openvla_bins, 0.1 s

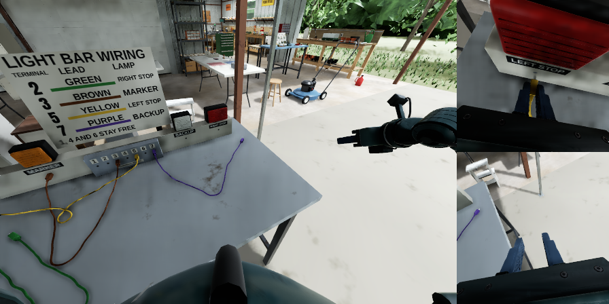R 391 -39 506, -10 4 99, 99 -9 11, 34. L -780 145 471, -30 22 93, 89 -30 35, 12. Base. Head 0 40. Camera 472, 0 -77 -64

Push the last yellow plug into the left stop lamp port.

128 128 128 128 128 128 78 127 127 129 128 128 128 0 128 128 128 128 128
